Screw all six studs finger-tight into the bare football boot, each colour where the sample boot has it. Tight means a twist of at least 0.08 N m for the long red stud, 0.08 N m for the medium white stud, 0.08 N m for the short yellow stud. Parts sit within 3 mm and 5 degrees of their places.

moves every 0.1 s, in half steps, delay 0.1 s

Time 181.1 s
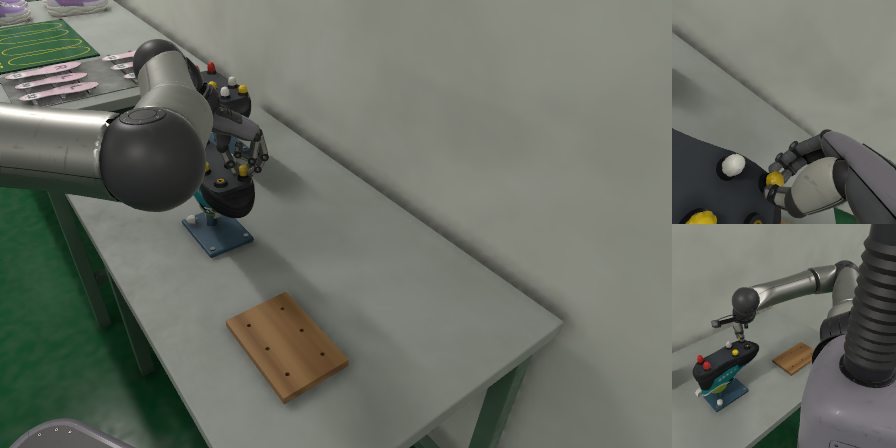C537 R461612430499600500599501488009t511528604i520549605m504550605r491536547e457550362

R500502500498644498500
R498502500500644498500e480458608
R498502500500646498500
R498502500500646500500
R498502500500644500500
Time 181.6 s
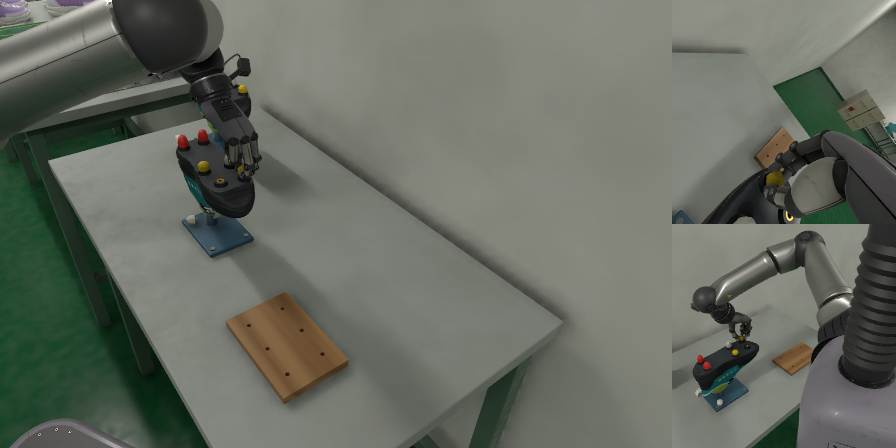C537 R461612430500600500543500410009t511528604i520549605m504550605r491536547e453541384

R498502500500644500500
R498502500500644500500
R498502500500644502500t503515495
R498502500500644502500
R498502500500644502500
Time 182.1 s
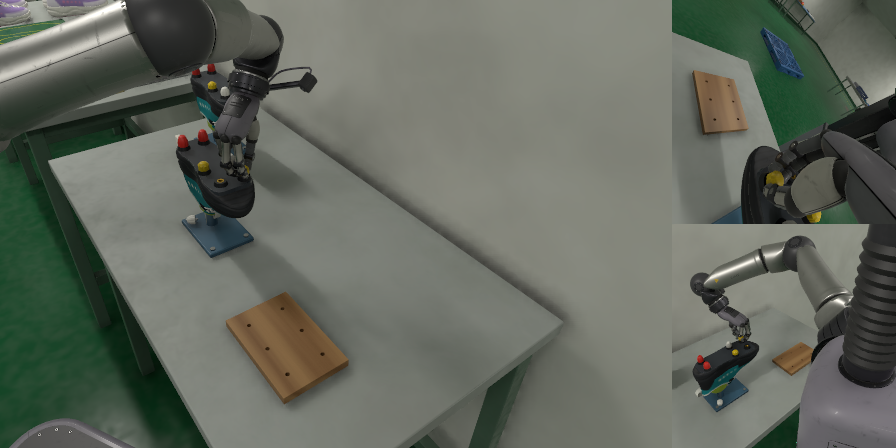C537 R461612431500600501439500421009t512528604i520550605m504550605r491536547e455545383

R498502500500646500500
R498500500500646500500
R498500500500646502500
R498502500500644502500
R496502503500642502500t502513495
